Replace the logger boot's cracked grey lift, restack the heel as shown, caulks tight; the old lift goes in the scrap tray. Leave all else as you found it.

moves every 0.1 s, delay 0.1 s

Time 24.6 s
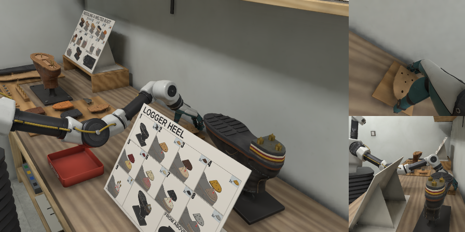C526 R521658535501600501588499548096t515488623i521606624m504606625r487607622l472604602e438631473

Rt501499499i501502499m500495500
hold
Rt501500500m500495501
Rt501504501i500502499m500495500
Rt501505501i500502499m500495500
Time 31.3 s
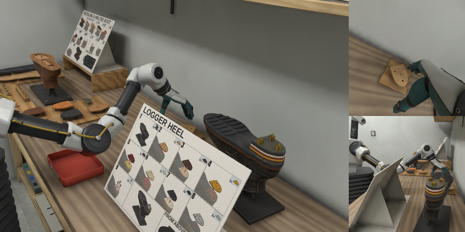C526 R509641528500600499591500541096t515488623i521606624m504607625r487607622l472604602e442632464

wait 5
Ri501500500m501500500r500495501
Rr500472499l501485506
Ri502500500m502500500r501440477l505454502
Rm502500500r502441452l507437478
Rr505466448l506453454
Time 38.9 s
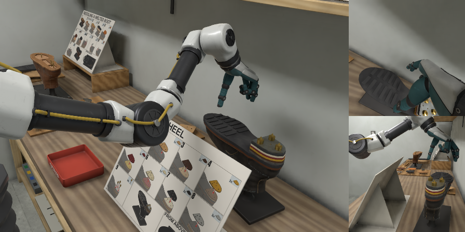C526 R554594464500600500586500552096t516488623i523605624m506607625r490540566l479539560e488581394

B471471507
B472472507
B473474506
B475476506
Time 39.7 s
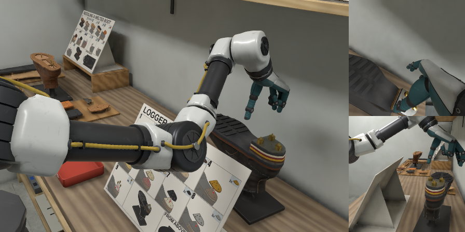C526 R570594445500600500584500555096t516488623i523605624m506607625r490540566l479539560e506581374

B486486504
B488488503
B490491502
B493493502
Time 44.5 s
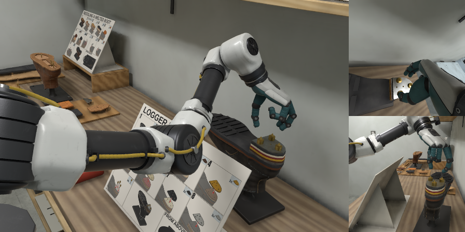C526 R569597434499600501599501487045t515518625i524576625m506581625r490540566l479539560e503581376

R490508490499535499500t500502500i500495500m500495500
R492513493499523500500t500502500m500495500
R495517495500510500500t500503499i500496499m500499499r500500499l500501499
R497514497t500502500i500499500m500497500r499500500
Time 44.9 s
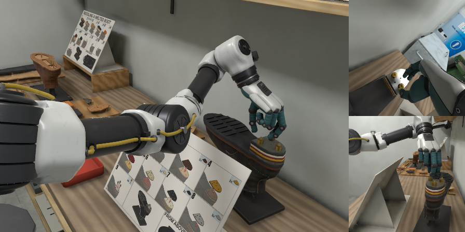C526 R566602431500600500582500443030t515524625i524569625m506571625r490540566l479539560e498575383

R498508498500500500500
hold
R498499500
Rr501500500
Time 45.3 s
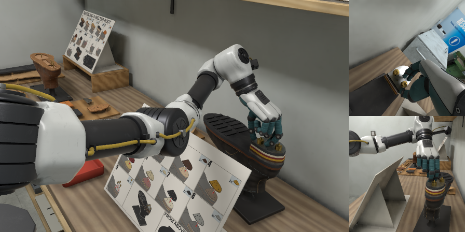C526 R566606430500600500581500441027t515526625i524568625m506568625r489540566l479539559e497577382

hold
R499498498
hold
hold
R499498497
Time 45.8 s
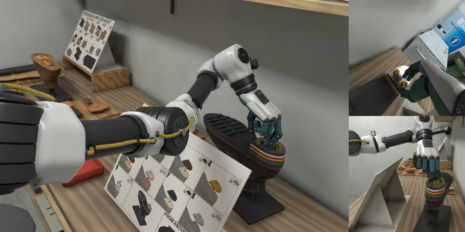C526 R566607431500600500581500441027t515526625i524568625m506568625r490540566l479539559e497576382

hold
hold
hold
R498498498500499500500t500506500i500489500m500489500
R498498498500498500500
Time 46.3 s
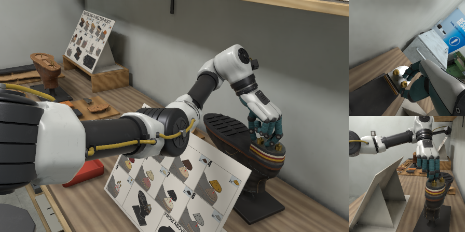C526 R566607430500600500581500441027t515526625i524568625m506568625r490540566l479539559e498577382

R498498498500498500500t500506500i500494500m500494500
R498498498500498500500i500497500m500497500
R498498499500496500500t501508497i499495498m500496498r500500499
R499498499500491499500t501515495i498491497m500492496r500500497l500500497
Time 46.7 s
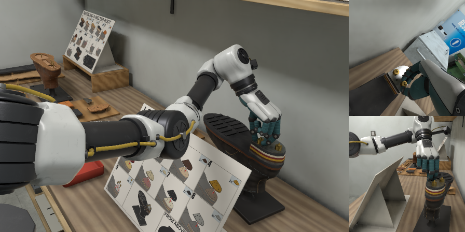C526 R566606430500600500582500443012t515532625i524559626m506558626r491540566l479540559e498578381

R499498499500480499500t502520493i498488496m499490495
R499498498500468500500r500500497
R499497498500456500500t501512496i499493498m500495498r500500497l501501498
R499498498500449500500t501513496i498493498m500494498l501501498
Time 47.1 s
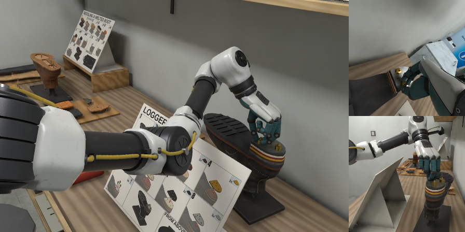C526 R566607430500600500594500467004t515536624i524555625m505555624r491540563l479540557e500586375

R499498499500444500500t500514495i498492497r500500497l500501498
R499498499500442501500r499500497l500500498
R499498499500441501500t499513496i498492497m500496498l500500498
R499498499500442501500t499511496r500501498l500500498
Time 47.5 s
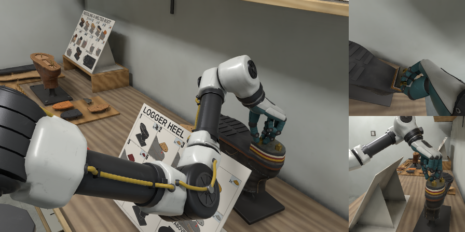C526 R566606430500600499591500541006t516535624i525557626m505555625r490540560l479541554e513593354

R498498499501445501500t500510497m501495498r500501498l500501498
R498498499501451501500t501508498i498494498
R498498499501454501500i498493498m500495498r500501499l500501499
R497498500500456501500t500507498
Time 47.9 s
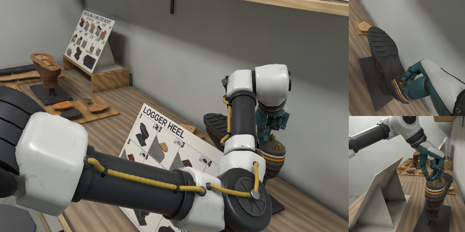C526 R566606430501600499537501593005t516537623i525558626m506555625r490541557l479541552e526582337

R497498500500458501500t500505499i498493498m500497499r500502499
R498498500500460501500t500503499i498495498m501501500
R498498499501463501500t500501499i499494498m501501500r500500501l500499501
R497498499501469501500t499501500i499495499m500501501r500499503l500499502
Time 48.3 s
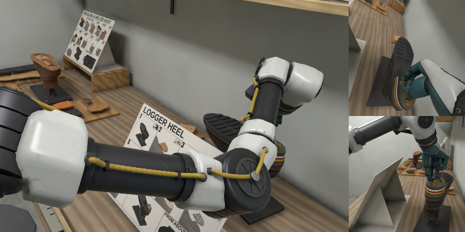C526 R567606430501600499479501598002t516538624i524558626m506552624r490543556l479542551e526577347

R496498498500482501500t499500500r500499504l500499503
Rt500501500r500499504l500499503
hold
R496498497500500500500t501502500m501503501r500499502l500499502
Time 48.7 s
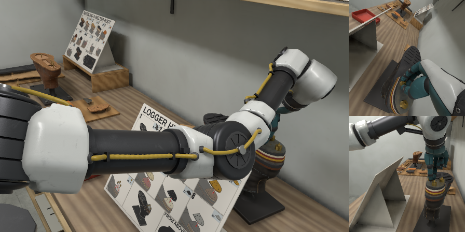C526 R566606431500600500452500588004t515536624i525558627m506551624r490541560l479540554e522572358

Rt501501500r500500502
hold
R497499497499510500500i499497499m500501500r499500500
R497499497499522500500t499500500i500501500r500500499l500500499
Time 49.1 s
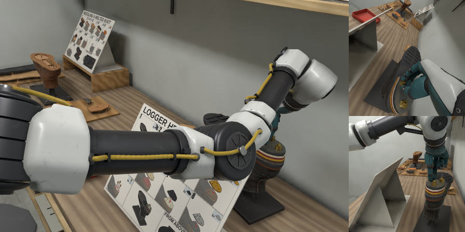C526 R567606431500600500451500587005t515535624i525558627m506552624r490541563l478539556e522572358

R497498496500534500500t500497500i500506500m500505501
R497498496500541501500t500494500i500509500m500508501
R497499497500544501500t501491500i500509499m500512501r500500502l500500502
R497499499501544500500t500496500i499504499m500511500
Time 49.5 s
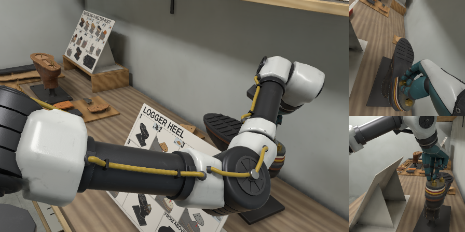C526 R566606430501600499490501599012t515532624i525563627m506557625r490541562l478539555e527578343

R498498501501544500500t500499500i499500499m500508500r500499503l500500503
R498498501501546500500i499498500m501501500r500500502
R498499501500550500500i500498500r500500502
R499499500500552500500m500497500l501500501
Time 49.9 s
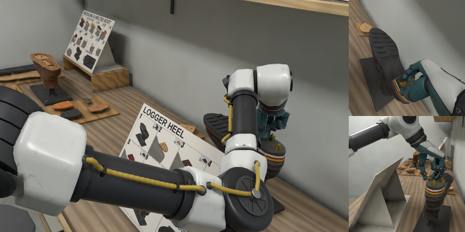C526 R566606430499600500551500586023t515528624i524566626m506567625r490540565l478539558e525584338

R499499500499553500500
R499499499499552499500
R498499499499552499500
R498498499499552500500
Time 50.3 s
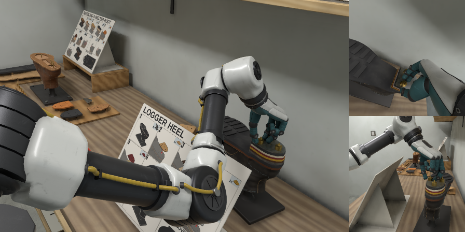C526 R566606430499600501595500530021t515528624i524565626m506565625r490541566l479539559e511593356

R498498499499551500500
R498498499498545500500
R498498499498539500500
R498498499499526500500
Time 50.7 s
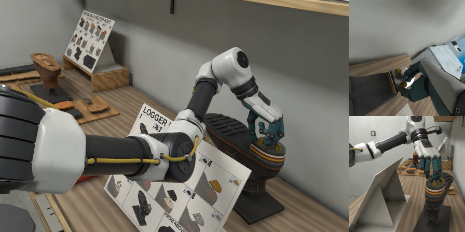C526 R566606430500600501592501461021t515528624i524565626m506565625r490541566l479539559e500585376

R498498498500512499500
hold
hold
hold
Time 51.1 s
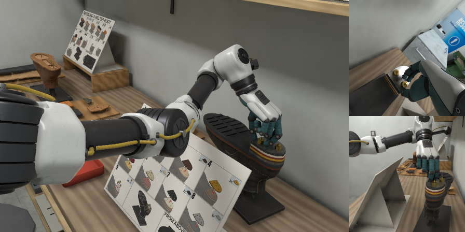C526 R566606430500600500581500441021t515528624i524565626m506565625r490541566l479539559e498577382

hold
hold
R498498500
hold
hold
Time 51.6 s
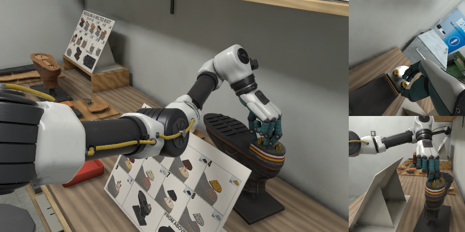C526 R566607430500600500581500441021t515528624i524565626m506565625r490541566l479539559e497577382

hold
R499498499500499500500t500505500i500494500m500496500
R499498499500498500500
R499498499500498500500t500505500i500494500m500496500
R499498498500497500500t500505500i500496500m500496501
R499498498500495500500t501503499i499498499m500499500
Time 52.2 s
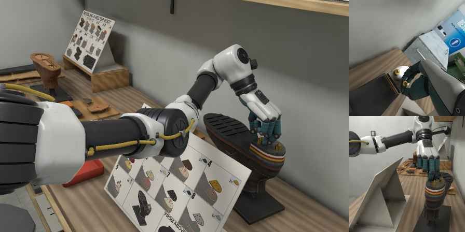C526 R566606431500600500582500443013t515532625i524559626m506561625r490541566l479539559e497577382

R498498498500492500500t501508497i499496498m500497498r500500498l500500499
R498498499500481500500t501514495i499492497m500494497r500500497l500500497
R499498498500468500500t501512497i499493498m500495498
R500497498501456500500t500509498m500496499r500500497
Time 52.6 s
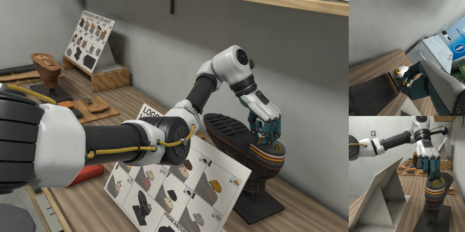C526 R566607431500600500589500455008t515535624i524558625m506559624r490541564l479539558e499582379

R500498498501449500500t501511497r500500497l501501498
R499498498500444500500t501513496i499493498l501501498
R499498498500442500500t501515495m500496498r500500497l501501498
R499498499500441500500t500515495l500500498
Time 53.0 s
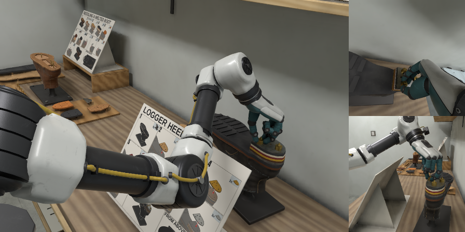C526 R566606431500600500598500521009t516534625i524557625m506558625r490541561l479540555e508593360

R499498499500441501500i498492497r500501497l500500498
R499498499501446501500
R499498499501451501500r499501498l500501498
R499498499501454501500
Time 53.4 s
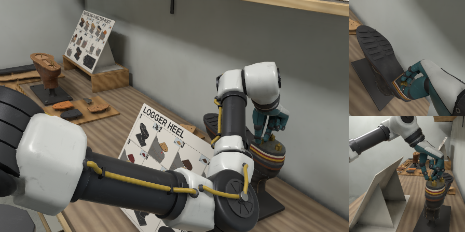C526 R566606430500600499552501585009t516534624i525558626m506559625r491541558l479540553e524585340

R499498499501456501500
R500499499500456501500m500494498r500501499l500501499
R500499499500460500500
R500498499500464500500
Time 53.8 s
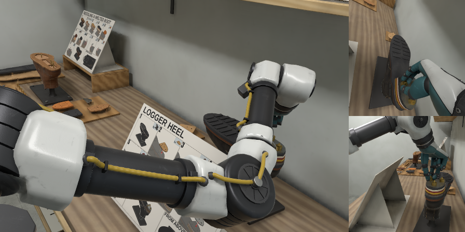C526 R566606430500600499491501600009t516534624i525558626m506559625r490542557l478542551e526578343

R499498499501470500500
R498499499500482501500
hold
hold
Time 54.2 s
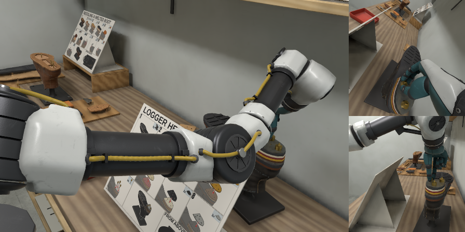C526 R566606430500600500452500588009t516534624i525558626m506559625r490542556l478542551e522572358

hold
R499498499500513499500t500509497i498494498m500496498
R500498499500526499500t500502500i500499500m500499500
R500498498500537499500t500499500i500502500m500502500
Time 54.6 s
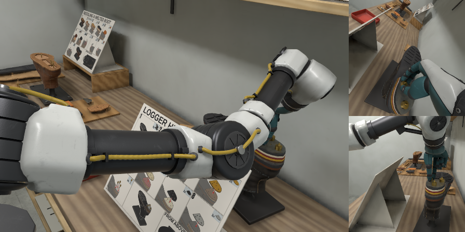C526 R566606431500600499456500590010t516534624i525558626m507559625r490542556l478542551e523573356

R500498499500541500500t500497500i500504500m500504500
R499499499501543500500t500495500i500507500m500505500r500500501l500500501
R498498500501544500500i499506499r500500503l500498504
R497498500501544500500t499498500i499503500r500499504l500499503
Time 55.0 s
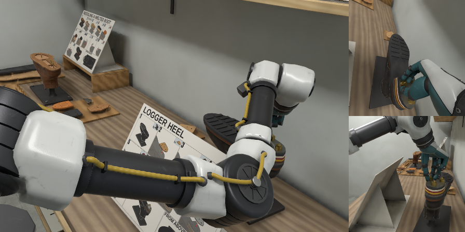C526 R566606430500600499510501599017t516531625i525563626m507563625r490542556l478542551e527580340

R497498500500548500500i499500500r500499505l501498506
R498499500500551500500r500500504
R498498500500553500500r500501504l501499504
R499499500500553500500r500500502l500500502
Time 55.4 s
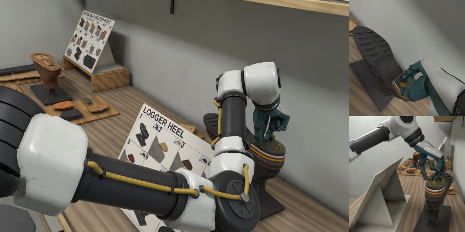C526 R566606430500600500569500572021t515528625i524565626m507564625r490541562l479540557e521588343

R498499500499553500500r500500502
R498499499499552500500r500499501l500499501
R497499499499551500500r500499501
R497499499499550500500r500499501
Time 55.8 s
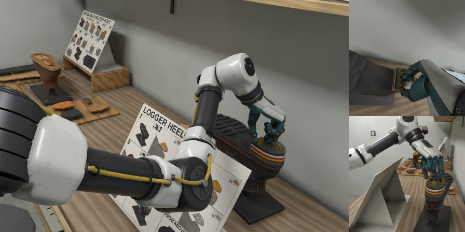C526 R566606430500600501600500507021t515528625i524565626m507565625r490541565l479539559e506592364

R497498499498544500500r500499501
R497497499498536500500
R497497499499521500500
hold
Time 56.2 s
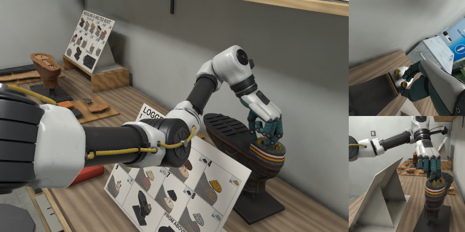C526 R566606431500600500585500447021t515528625i524565626m507565625r490540566l479539560e498579381

hold
R499498498500500500500
hold
hold
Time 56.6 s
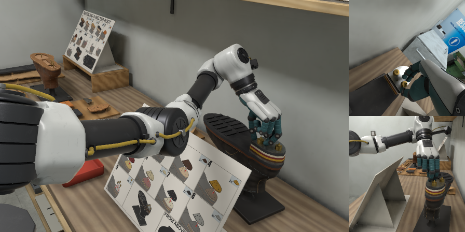C526 R566606431500600500581500441021t515528625i524565626m507565625r490540566l479539560e497577382

R498498499500499500500t500506500i500494500m500495500
R498498499500498500500
R499498498500497500500t500506500i500493500m500494500
R499498498500497500500t500503499i500498499m500499499
